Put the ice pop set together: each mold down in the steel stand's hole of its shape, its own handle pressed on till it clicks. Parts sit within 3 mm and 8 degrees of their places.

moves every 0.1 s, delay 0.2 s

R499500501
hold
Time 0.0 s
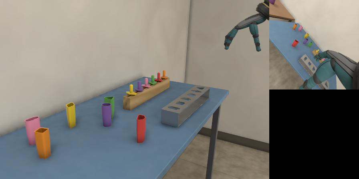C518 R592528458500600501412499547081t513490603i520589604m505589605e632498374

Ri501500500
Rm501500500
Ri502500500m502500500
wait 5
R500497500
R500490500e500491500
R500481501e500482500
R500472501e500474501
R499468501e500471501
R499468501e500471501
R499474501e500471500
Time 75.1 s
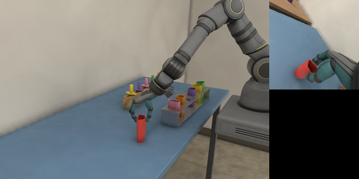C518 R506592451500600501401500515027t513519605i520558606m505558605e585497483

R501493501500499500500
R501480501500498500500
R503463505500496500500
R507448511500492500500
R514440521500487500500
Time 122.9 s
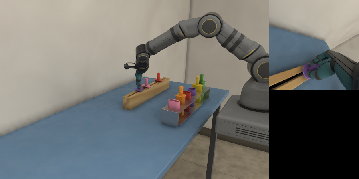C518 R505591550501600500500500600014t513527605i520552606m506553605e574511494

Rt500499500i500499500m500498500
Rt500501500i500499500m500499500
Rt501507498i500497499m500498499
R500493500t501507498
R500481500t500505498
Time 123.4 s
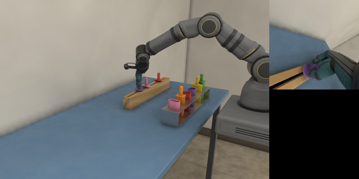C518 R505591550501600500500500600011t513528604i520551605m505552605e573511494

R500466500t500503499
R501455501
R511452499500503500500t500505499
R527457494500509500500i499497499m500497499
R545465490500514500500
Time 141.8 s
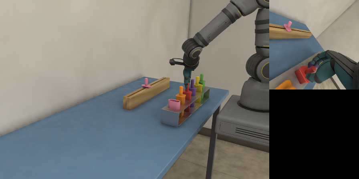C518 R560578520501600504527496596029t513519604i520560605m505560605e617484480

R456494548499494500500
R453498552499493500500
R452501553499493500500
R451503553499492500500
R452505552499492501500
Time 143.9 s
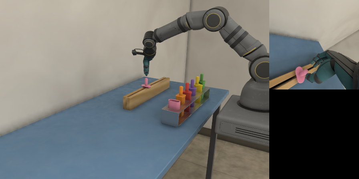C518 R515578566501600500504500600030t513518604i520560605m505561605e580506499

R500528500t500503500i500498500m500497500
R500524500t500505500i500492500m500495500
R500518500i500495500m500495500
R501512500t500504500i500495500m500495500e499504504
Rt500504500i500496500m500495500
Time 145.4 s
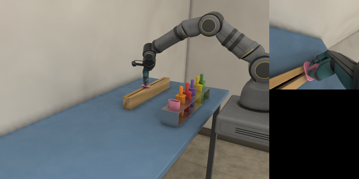C518 R515591566501600500504500600009t513528604i520549605m505550605e577510501

Rt500504499i500498499m500498499
hold
Rt500506499m500497499
Rt500507498i499497499
hold
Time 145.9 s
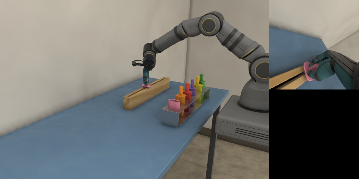C518 R515591566501600500504500600010t513527604i520549605m505550605e577510500

R501492500t500506498
R501479500
R501464500
R500452500
R502449492
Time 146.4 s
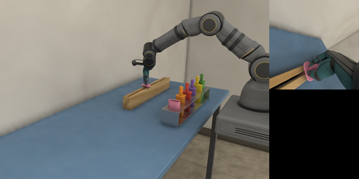C518 R515589566501600500504500600009t513528604i520549605m505550605e577509500

R507451477
R514461460500499500500
R520472447
R524481439
R525487435
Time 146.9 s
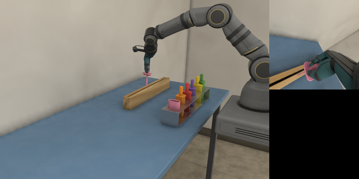C518 R517571560500600500504500600009t513528604i520549605m505550605e584501496

R525490433
R525493432500499499500
R525494432
R526495432
R526494432500500500500
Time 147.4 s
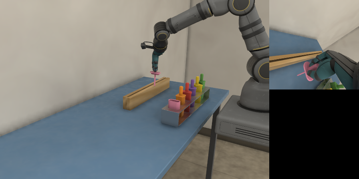C518 R526565535500600501503499600009t513528604i520549605m505550605e598490485

R526494433500500500500
R525494433
R524495434
R521500441500499499500
R516507453
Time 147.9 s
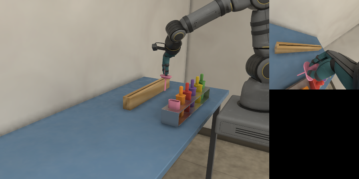C518 R536563509499600501502499600009t513528604i520549605m505550605e611485479

R511511468
hold
hold
hold
hold
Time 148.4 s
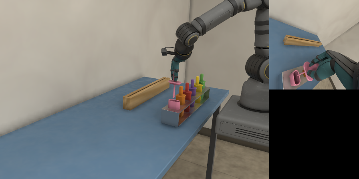C518 R542565490500600502501498600009t513528604i520549605m505550605e615485477

R500500500
hold
R500502500501500499500
R500505500502500499500
R500513500
R500521501501500499500
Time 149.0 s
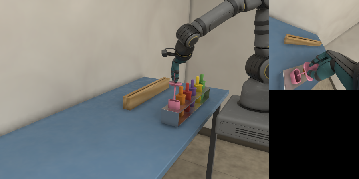C518 R542566490501600502501498600009t513528604i520549605m505550605e615485477

R501529501
R501534501
R500532501
R500528500
R499522500
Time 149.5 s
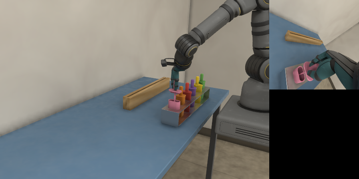C518 R542575490502600503501497600009t513528604i520549605m505550605e610486476

R500517501
R500515501
R500513502
R500513501
R501511501
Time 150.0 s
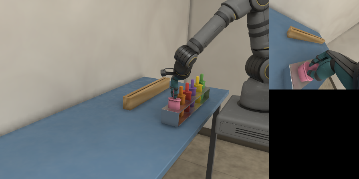C518 R542584490502600503501497600009t513528604i520549605m505550605e604488475

R501510501i499496499
Rt501507499i499495499m500496499
R501505501t501509498m500495498
R501501501
R501495501
R501490501t500506499i499496499m500496499
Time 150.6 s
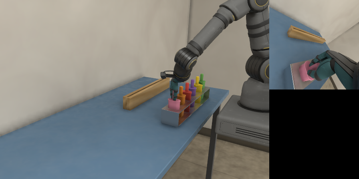C518 R542585490501600504501496600008t513529604i520549605m505550605e603488475

R501490501t500504499i499497499m500497499
Rt500503499i499498499m500498499
Rt500502499i500499499m500499499
Rt500501500
hold
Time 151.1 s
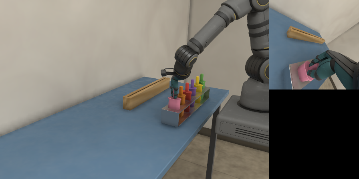C518 R543583490502600503501497600009t513528604i520549605m505550605e605487476

Rt500503499
Rt500504499
Ri499499500
hold
Rt500504499i499498500m500498500
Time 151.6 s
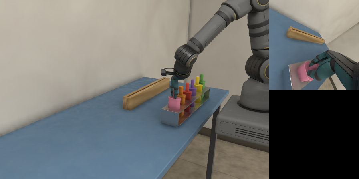C518 R542582490502600503501497600010t513528604i520550605m505550605e605487476

hold
hold
R499504501t500502499m500498499
R499508501499499499500i500499499m500499499
Rt500501500i500499500
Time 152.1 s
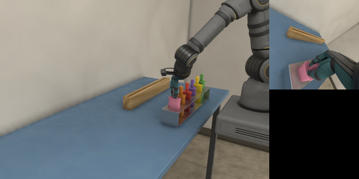C518 R542582490502600503501497600010t513528604i520550605m506550606e605487476

R499503502t500500501i500501500m500501500
R500499502t500499500i500502500m500502500
R500496501t500498500i500503500m500503500
R500496501t500498499i500503500m500503500
Rt500494500i500506500m500507500
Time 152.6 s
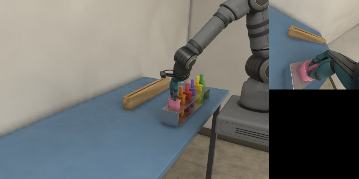C518 R542584490503600503500497600012t513526605i520551605m505551605e603488475

Ri500506500m500507500
Rm500505500
hold
hold
R500489501t500499500
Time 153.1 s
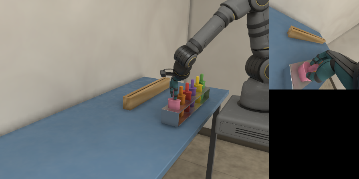C518 R542583490502600503500497600026t513521604i520558605m506559605e604488476

R500477501t500497500i500502500m500502500
R500461500t500492500i500507500m500507500
R502450500t500487500i500513500m500512500
R506444502t500483500i500517500m500516500
R512444504t500484500i500516500m500515500
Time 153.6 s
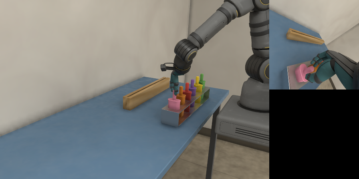C518 R542576490502600503500497600035t513516605i520563605m506563605e607486476

R515453505
R515466504
R510480503i500501500
hold
R502497502
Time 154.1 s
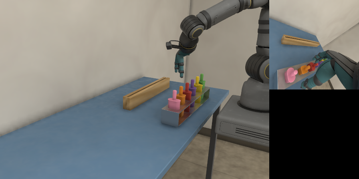C518 R547557491502600502500498600070t513498605i520581606m506580605e620484478

hold
hold
hold
hold
hold
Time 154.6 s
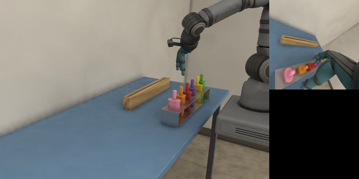C518 R548556491502600503500497600070t513498605i520581606m506580605e623484478

hold
hold
hold
hold
hold
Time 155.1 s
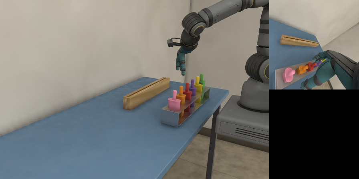C518 R547556491502600503500497600070t513498605i520581606m506580605e622484478

done
